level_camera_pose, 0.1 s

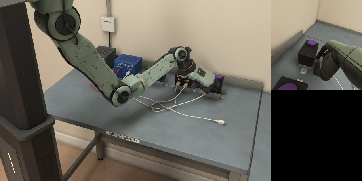R 348 812 1280, 19 93 31, 87 -2 -49, 4, tips 19 42 128, 24 77 133, 8 54 76, -14 52 68. Base. Camera 861, 0 54 84, 100 0 0
R587703570519593531587498451004t500500500i500500500m500500500r500500500 B500500500

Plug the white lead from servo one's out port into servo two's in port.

R587702570519593531587498451007t500496500i499501499
